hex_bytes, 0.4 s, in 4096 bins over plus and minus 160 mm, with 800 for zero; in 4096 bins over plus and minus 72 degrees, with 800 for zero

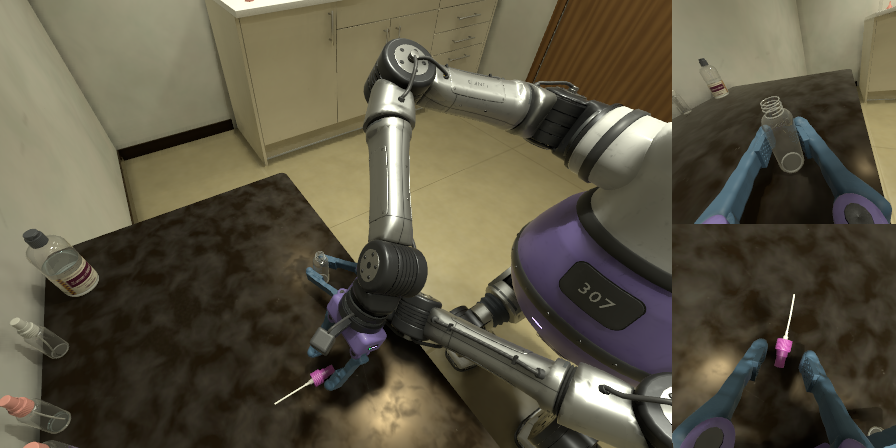R -23 531 196, -43 87 -25, -51 0 86, 42. L -41 540 387, -82 14 56, 57 0 82, 24. Camera 578, -1 73 69, 100 1 0

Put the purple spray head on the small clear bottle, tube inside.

7FE7F89627FC80080995A800800800800800800FFF
